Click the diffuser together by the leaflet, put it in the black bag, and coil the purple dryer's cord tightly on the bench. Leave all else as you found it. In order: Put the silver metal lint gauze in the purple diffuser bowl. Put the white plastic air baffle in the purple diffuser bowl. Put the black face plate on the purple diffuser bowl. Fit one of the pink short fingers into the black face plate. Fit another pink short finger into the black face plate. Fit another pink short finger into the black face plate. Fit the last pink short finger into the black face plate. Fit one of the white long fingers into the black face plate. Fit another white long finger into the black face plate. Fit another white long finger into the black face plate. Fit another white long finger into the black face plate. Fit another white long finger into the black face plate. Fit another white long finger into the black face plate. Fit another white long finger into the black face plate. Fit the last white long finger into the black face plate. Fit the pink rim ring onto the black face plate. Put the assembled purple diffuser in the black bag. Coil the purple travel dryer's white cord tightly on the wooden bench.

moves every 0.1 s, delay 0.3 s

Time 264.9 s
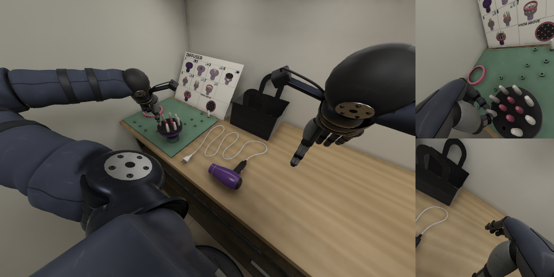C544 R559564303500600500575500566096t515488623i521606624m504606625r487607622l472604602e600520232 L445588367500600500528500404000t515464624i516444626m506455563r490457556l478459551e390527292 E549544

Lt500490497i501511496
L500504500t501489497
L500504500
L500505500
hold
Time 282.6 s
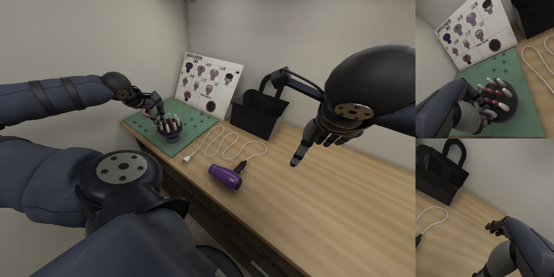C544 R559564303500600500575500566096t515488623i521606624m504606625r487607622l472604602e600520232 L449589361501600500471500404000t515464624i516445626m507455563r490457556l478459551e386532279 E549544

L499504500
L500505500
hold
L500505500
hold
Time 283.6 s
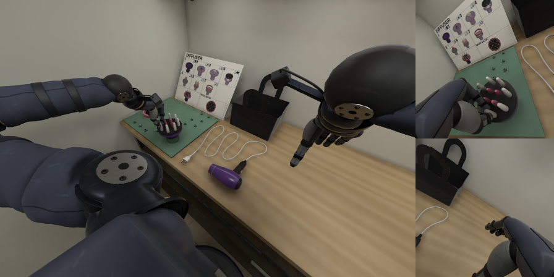C544 R559564303500600500575500566096t515488623i521606624m504606625r487607622l472604602e600520232 L449590361501600500471500404000t515463624i516444626m507455563r490457556l478459551e386532279 E549544

hold
L500506500
hold
hold
hold
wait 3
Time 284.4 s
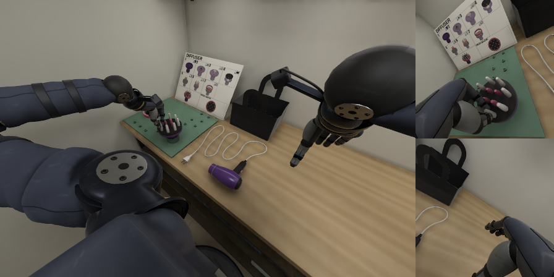C544 R559564303500600500575500566096t515488623i521606624m504606625r487607622l472604602e600520232 L449590361501600500471501404000t515463624i516445626m507455563r490457556l478459551e386532279 E549544

hold
L500501501
hold
L500500500
L500497499
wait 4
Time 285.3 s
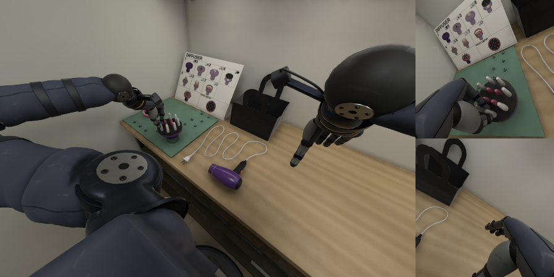C544 R559564303500600500575500566096t515488623i521606624m504606625r487607622l472604602e600520232 L449590360501600500471500404000t515464624i516444626m507455563r490457556l478459551e386532279 E549544

hold
L500499500
Lt502488496
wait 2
L500500499t501494498i501506498
Lt499500500i500501500
L500500500t500502500i500498500
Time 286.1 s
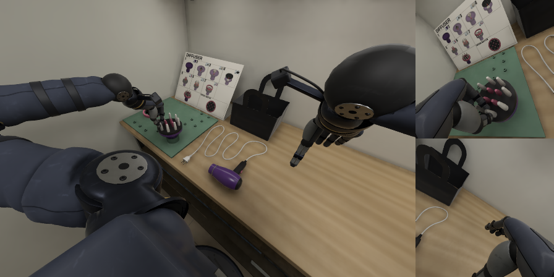C544 R559564303500600500575500566096t515488623i521606624m504606625r487607622l472604602e600520232 L449590361501600500471500404000t515463624i516444626m507455563r490457556l478459551e386532279 E549544

Lt500503500i500497500
L500497500t500503500i499496500
L500493500t500505500i499493500m500500502r500501502l500501502
L500488500m500502506r501503503l501503503
L500485500t501501500i500497500m500501504r500501505l501502505
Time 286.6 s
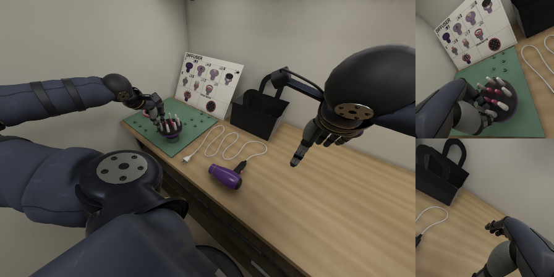C544 R559564303500600500575500566096t515488623i521606624m504606625r487607622l472604602e600520232 L449590361501600500471500404003t515467625i516442626m507455563r490457556l478459551e386532279 E549544

L500490500m499501506r500501503
Lt500499500m499500505r500500502
L500500500i500501499m500500505r500500502l500500502
Lm500500502r500500502
L500499500m500500502r500500502l500500502
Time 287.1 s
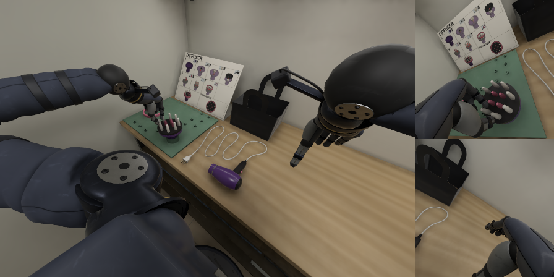C544 R559564303500600500575500566096t515488623i521606624m504606625r487607622l472604602e600520232 L449584361501600500471500404008t515470625i515436626m506456569r490459561l479461556e387531278 E549544

L498494501500501500500r500500502
L496489504r500500502l500500502
L492488512500502500500r500500502
L489491519500503500500
L487496523500503500500r500501501
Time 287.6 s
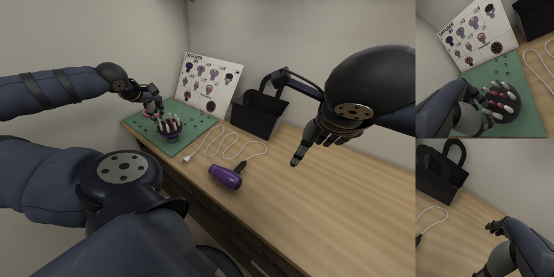C544 R559564303500600500575500566096t515488623i521606624m504606625r487607622l472604602e600520232 L448583361501600500470500405008t515470625i516437625m506457574r490459564l478461558e387530278 E549544

L486499525500502500500
L486501527500502500500
L485502528500503501500
L486502528500503501500
L486502528501503500500
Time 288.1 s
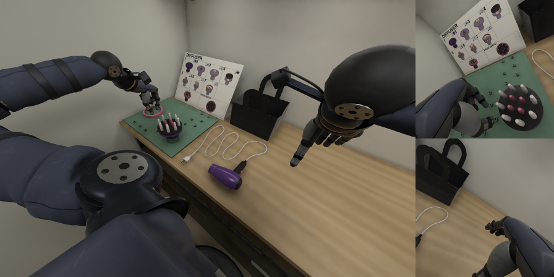C544 R559564303500600500575500566096t515488623i521606624m504606625r487607622l472604602e600520232 L442579372501600499466500406008t515470625i516437625m506457574r490460566l478461560e387532283 E549544

L486504528501503500500
L486506527501503500500
L487508528500502500500
L487510529500502500500
L487511529500503501500
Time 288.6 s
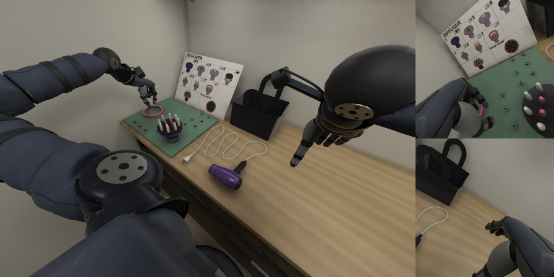C544 R559564303500600500575500566096t515488623i521606624m504606625r487607622l472604602e600520232 L434581388500600499460500408008t515470625i516437625m506457574r490460566l478461560e388535294 E549544

L487511529501503501500
L488511529501503500500
L488511528501503500500
L488510527
L488510526501502500500
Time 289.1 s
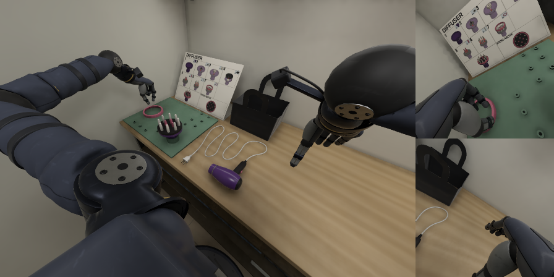C544 R559564303500600500575500566096t515488623i521606624m504606625r487607622l472604602e600520232 L427587404500600499456499410008t515470625i516437625m506457574r490460566l478461560e392541306 E549544

L488511523501503501500
L489511520500503501500
L490514517500502500500
L491517515501502500500
L494515510
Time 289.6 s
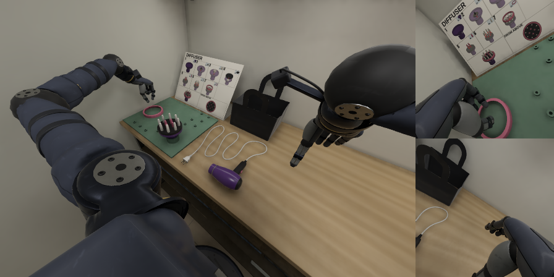C544 R559564303500600500575500566096t515488623i521606624m504606625r487607622l472604602e600520232 L420593418500600500451500413008t515470625i516437625m506457574r490460566l478461560e399546318 E549544

L496510505500501501500
L498505502
hold
hold
hold
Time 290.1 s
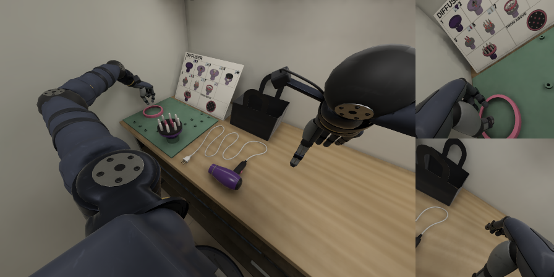C544 R559564303500600500575500566096t515488623i521606624m504606625r487607622l472604602e600520232 L416600424500600499448499414008t515470625i516437625m506457574r490460566l478461560e404549326 E549544

Lt500502500i499496500m500500501
Lt500517502i499479500m499497510r500500506l501500501
Lt500540499i500456495m498473535r498491528l501501514
Lt500556487i503445485m497435538r497454548l497479541
Lt498547483i503459485m499421521r495420534l491438539
Lt498528484i503480489m500443501r498422509l487417509
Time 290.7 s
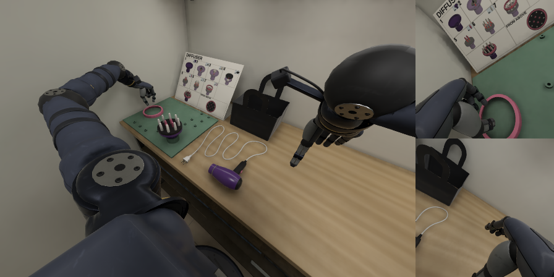C544 R559564303500600500575500566096t515488623i521606624m504606625r487607622l472604602e600520232 L416600424499600500448499414024t515479626i515424626m506455581r490461570l479461561e404549326 E549544

Lt501512490i504490493r502453490l492439487
Lt502505495m500490495r502482491l499472481
Lr502493496l502491490
L500501500t500495505i501504504m500503504r501502503l504502502
L500504501t500495504i500504504m500504504
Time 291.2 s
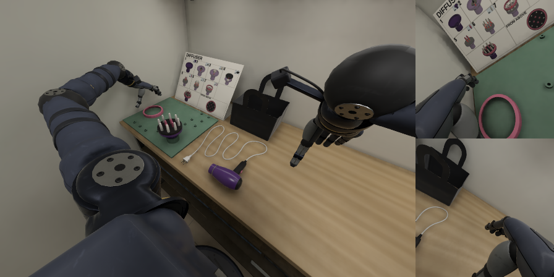C544 R559564303500600500575500566096t515488623i521606624m504606625r487607622l472604602e600520232 L416600424499600500448499414096t514535608i520373609m504374611r486374607l467381591e404549326 E549544

L500507501t500495504i500505504m500505504r500505504
L500510501t500496503i500504504m500504503r500504504
L500512501500500499500t500499500i500501500m500501500r500503503
L500513502t500501500i500502502m500502502
L500514502t500501499i500502501m500501500
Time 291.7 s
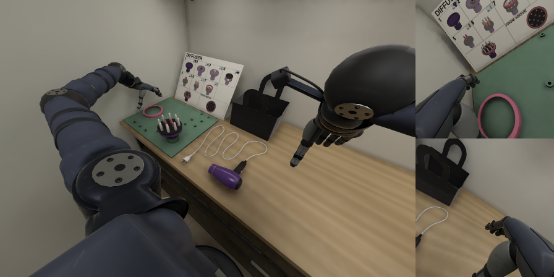C544 R559564303500600500575500566096t515488623i521606624m504606625r487607622l472604602e600520232 L416602424499600500448499414096t515531611i521375611m504375613r488374609l471381591e405550326 E549544

L500513501t500498502i500504503m500502501
L501513501t500499501i500501500m500501500
L501514501t500498501i500501501m500501501
L501514501i500498499m500499500
L500512501i500501500m500499500
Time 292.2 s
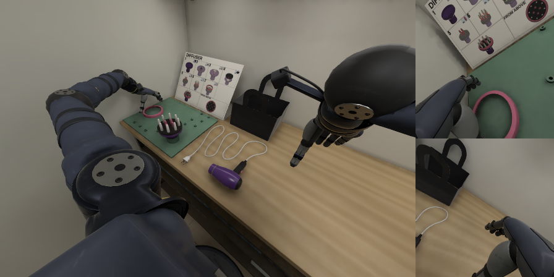C544 R559564303500600500575500566096t515488623i521606624m504606625r487607622l472604602e600520232 L416609425500600500448500414096t515530612i521379614m504378615r488377612l471382591e406551328 E549544

L499509501501499500500t500496503i500503501m500501500
L499506500t500493504i500505502m500502500
L499504499500500500500t500493504m500502501
hold
Lt500506497i500495498m500498500
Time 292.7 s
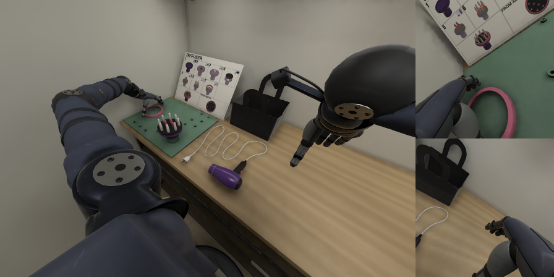C544 R559564303500600500575500566096t515488623i521606624m504606625r487607622l472604602e600520232 L416616426500600500449500414096t515526615i521381615m504378615r488377612l471382591e408552329 E549544

Lt500507496
hold
Lt500497502i500504503m500505504r500506504l500505505
L501500500
Li500505504m500506504r500506504l500505504
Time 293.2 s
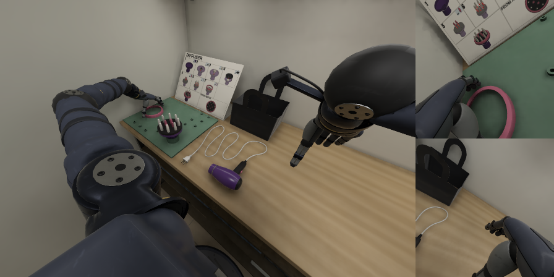C544 R559564303500600500575500566096t515488623i521606624m504606625r487607622l472604602e600520232 L416617426500600500449500414096t515526615i521380615m504378615r488377612l471382591e408552330 E549544

Lt500498501i500505503m500506503r500506503l500505504
Lt500498501i500505503m500506503r500505503l500505503
Lt500498501i500506503m500505503r500505503l500505504
Lt500497502i500504503m500504503r500504503l500505504
Lt500496502i500504503m500504503r500504503l500505503
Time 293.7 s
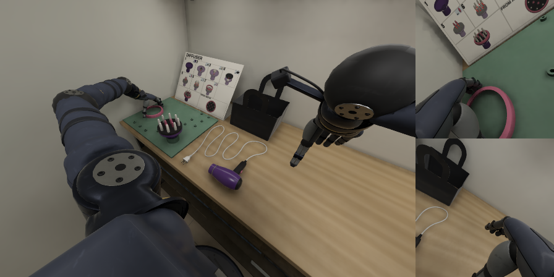C544 R559564303500600500575500566096t515488623i521606624m504606625r487607622l472604602e600520232 L416617426500600500449500414096t515523617i521386619m504386621r488386617l471389597e408552330 E549544

Lt500497502i500505503m500505503r499505502l501505503
Lt500501499i500502501m500507502r499506501
Lt500497501i500504502m500503500r500506501l500502502
L499502499t500488504i500508503m500504500
Lt500478506i500511504m500506501
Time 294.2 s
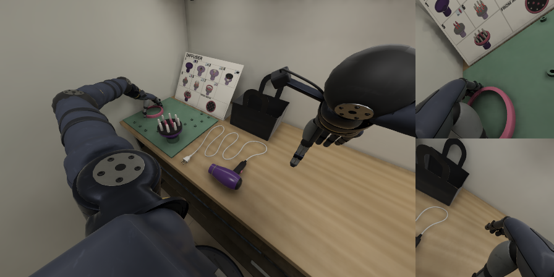C544 R559564303500600500575500566096t515488623i521606624m504606625r487607622l472604602e600520232 L416617426501600501449501414096t515520619i521390623m504390625r487393621l472397603e408552330 E549544

Lt499474506i500515505m500508502r500504501
Lt499476505i499516505m500509502
L500501501m500510501
L500499501t498478504
L500495500
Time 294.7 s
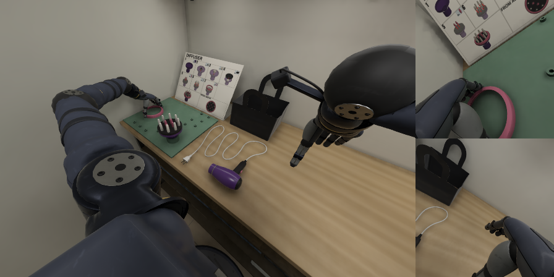C544 R559564303500600500575500566096t515488623i521606624m504606625r487607622l472604602e600520232 L416617426501600500449501414096t516517621i521390623m504390624r487394621l472400605e407552330 E549544

L500491499
L501488498
L502487498
L501489498
Lt496479504m501510502r501506502
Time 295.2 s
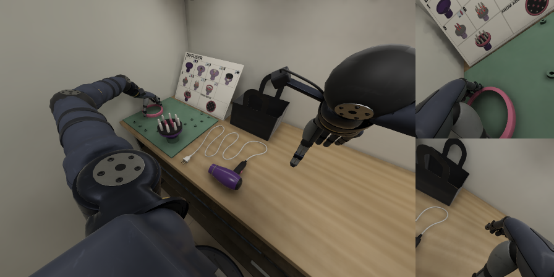C544 R559564303500600500575500566096t515488623i521606624m504606625r487607622l472604602e600520232 L416614425500600500449500414096t516517621i521390623m503390624r487394621l472400605e407552329 E549544

hold
hold
L503499497
L506497493500499500500t502480503i500514500m500511499r500500499l500504502
L508495489500498500500t503484502i500512499m500511499r500499499l500507503
